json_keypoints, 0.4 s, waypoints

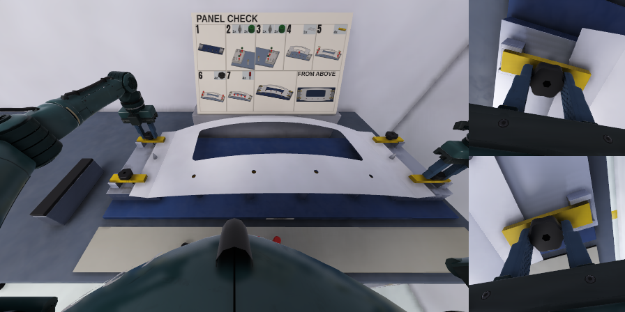R 414 -642 96, -1 -1 -100, -10 -99 1, 35. L 618 347 96, 0 0 -100, 5 -100 0, 35. Base. Head 0 46. Camera 110 -1 494, 70 0 -72, 0 -100 0
{"right": {"points": [414.8, -641.2, 216.1, 416.8, -614.5, 95.9, 411.0, -669.5, 96.4]}, "left": {"points": [617.8, 347.8, 216.1, 619.6, 319.9, 96.2, 616.9, 374.9, 96.1]}, "base": [0.0, 0.0, 0.000], "head": [0.000, 0.798]}

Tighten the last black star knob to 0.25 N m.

{"right": {"points": [413.7, -640.4, 216.1, 414.9, -632.0, 96.0, 412.9, -651.9, 96.3]}, "left": {"points": [617.9, 348.8, 216.1, 618.7, 337.3, 96.3, 617.8, 357.5, 96.0]}, "base": [0.0, -0.1, 0.000]}
